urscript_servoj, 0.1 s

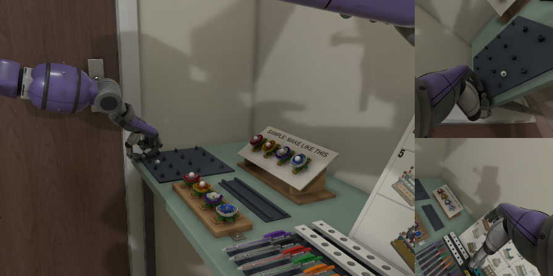R joints 89 43 -38 115 64 -102 35, 493 -163 372, 0 0 -100, 95 30 0, 96, tips 15 -12 123, 21 106 124, 4 106 125, -13 107 122. L joints 18 57 -13 90 32 -45 20, 451 478 -1, -2 22 -98, -100 -8 0, 11, tips 18 -28 106, 18 -66 108, 7 -43 74, -10 -40 66. Torso joints 480. Base. Camera 83 -458 339, 51 82 -27, 85 -53 1
servoj([1.5464, 0.7592, -0.6548, 2.0056, 1.1202, -1.7746, 0.6060]) # right
rq_move(0) # right
set_thumb([0.015, -0.012, 0.123]) # right
set_index([0.021, 0.106, 0.124]) # right
set_middle([0.004, 0.106, 0.125]) # right
set_ring([-0.013, 0.107, 0.122]) # right
servoj([0.3157, 0.9979, -0.2244, 1.5686, 0.5541, -0.7830, 0.3452]) # left
rq_move(225) # left
set_thumb([0.018, -0.028, 0.106]) # left
set_index([0.018, -0.066, 0.108]) # left
set_middle([0.007, -0.043, 0.074]) # left
set_ring([-0.010, -0.040, 0.066]) # left
set_torso([0.480])
set_base([0.000, 0.000, 0.0000])

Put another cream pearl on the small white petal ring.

servoj([0.3159, 0.9979, -0.2243, 1.5687, 0.5532, -0.7832, 0.3455]) # left
rq_move(239) # left
set_thumb([0.018, -0.033, 0.106]) # left
set_index([0.018, -0.061, 0.108]) # left
set_base([0.000, 0.000, 0.0002])
